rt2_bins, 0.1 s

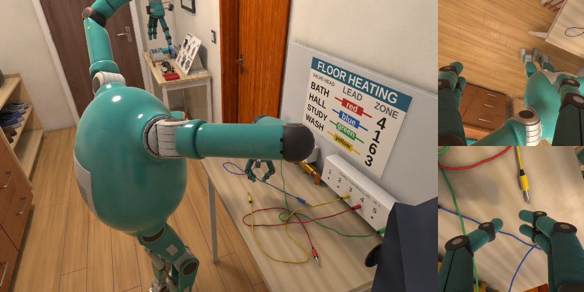R 338 -278 84, 0 0 -100, -63 78 0, 22, tips 0 -20 146, 12 19 147, -12 19 147. L 300 310 518, 0 0 -100, 0 -100 0, 126, tips 0 75 145, 12 -74 147, -12 -74 147. Base. Camera -294 -835 786, 51 66 -55, 78 -63 -3

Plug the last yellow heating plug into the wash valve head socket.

0 114 125 121 128 129 143 211 128 128 128 128 128 128 128 128 128 128 128 128 128 128 128 0 128 128 128 128 128 128 128 128 128 128 128 128
